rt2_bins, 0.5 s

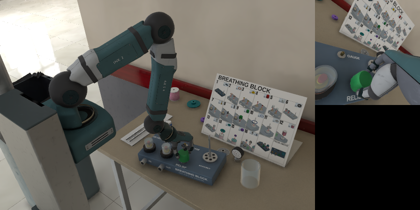R 397 -154 97, 0 0 -100, 89 -45 0, 25, tips 12 17 125, 17 71 126, 6 44 69. Base. Camera -354 -816 996, 58 61 -54, 66 -74 -12

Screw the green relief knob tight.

0 128 128 128 128 128 128 167 121 116 130 132 141 130 128 128 128 128 128 128
